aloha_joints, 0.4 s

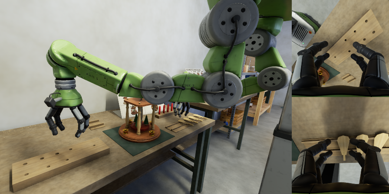R joints 4 -31 80 54 135 131 -138, 450 -216 827, -1 4 -100, -7 -100 -4, 46, tips 18 -31 146, 18 31 146, -18 31 146, -18 -31 146. L joints 41 -1 77 35 122 145 -57, 431 504 921, 0 -1 -100, 74 68 0, 63, tips 19 39 146, 18 -39 147, -18 -39 147, -18 38 146. Torso joints 683. Base. Camera -91 635 1160, 71 -67 -22, -68 -74 5
[0.722, -0.023, 1.351, 0.615, 2.133, 2.536, -0.992, 0.50, 0.019, 0.039, 0.146, 0.018, -0.039, 0.147, -0.018, -0.039, 0.147, -0.018, 0.038, 0.146, 0.078, -0.533, 1.402, 0.935, 2.350, 2.286, -2.404, 0.37, 0.018, -0.031, 0.146, 0.018, 0.031, 0.146, -0.018, 0.031, 0.146, -0.018, -0.031, 0.146, 0.683, 0.000, 0.000, 0.000]

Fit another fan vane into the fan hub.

[0.722, -0.023, 1.351, 0.615, 2.133, 2.536, -0.992, 0.49, 0.019, 0.039, 0.146, 0.018, -0.039, 0.147, -0.018, -0.039, 0.147, -0.018, 0.039, 0.146, 0.087, -0.539, 1.350, 0.946, 2.373, 2.204, -2.420, 0.37, 0.018, -0.030, 0.146, 0.018, 0.032, 0.146, -0.018, 0.031, 0.146, -0.018, -0.031, 0.146, 0.683, 0.000, 0.000, 0.000]
